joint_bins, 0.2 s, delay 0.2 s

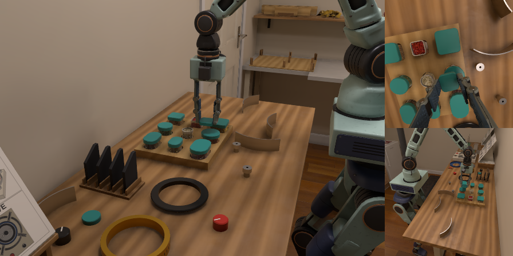R joints -30 25 -21 113 13 45 85, 460 94 108, -1 0 -100, -99 -10 1, 41. Torso joints 406. Base. Camera 149 1008 496, 33 -85 -41, -93 -37 0

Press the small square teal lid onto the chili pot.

144 139 127 110 132 137 118 58 128 128 128 128
